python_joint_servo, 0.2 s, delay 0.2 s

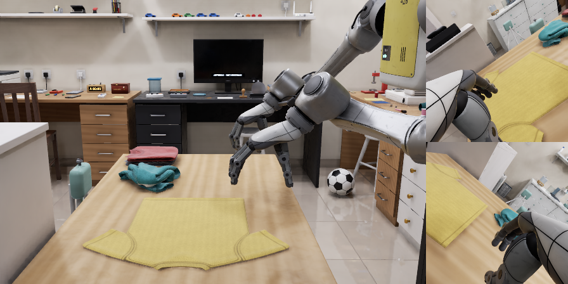R joints 24 44 -63 131 2 -86 74, 494 -143 894, 5 0 -100, 100 7 5, 45, tips 14 20 134, 25 81 135, 6 82 135, -11 82 132. L joints 18 57 -53 136 8 -74 73, 491 218 917, 6 -8 -100, -100 7 -7, 104, tips 9 10 133, 25 -112 135, 7 -113 135, -11 -113 131. Torso joints 804. Base. Camera 594 1126 1222, 1 -97 -24, -100 -1 0
right.servo_j([0.425, 0.769, -1.093, 2.294, 0.041, -1.497, 1.285])
right.gripper.move(0.045)
right.move_thumb(0.014, 0.020, 0.134)
right.move_index(0.025, 0.081, 0.135)
right.move_middle(0.006, 0.082, 0.135)
right.move_ring(-0.011, 0.082, 0.132)
left.servo_j([0.308, 0.997, -0.932, 2.379, 0.147, -1.284, 1.273])
left.gripper.move(0.104)
left.move_thumb(0.009, 0.010, 0.133)
left.move_index(0.025, -0.112, 0.135)
left.move_middle(0.007, -0.113, 0.135)
left.move_ring(-0.011, -0.113, 0.131)
torso.move(0.804)
base.move(0.000, 0.000, 0.000)

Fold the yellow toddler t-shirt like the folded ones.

right.servo_j([0.421, 0.774, -1.091, 2.298, 0.039, -1.493, 1.286])
right.move_thumb(0.013, 0.020, 0.134)
left.servo_j([0.310, 0.994, -0.935, 2.383, 0.143, -1.293, 1.273])
left.move_thumb(0.008, 0.011, 0.133)
left.move_index(0.025, -0.113, 0.135)
left.move_ring(-0.011, -0.114, 0.131)
base.move(0.031, 0.057, 0.003)
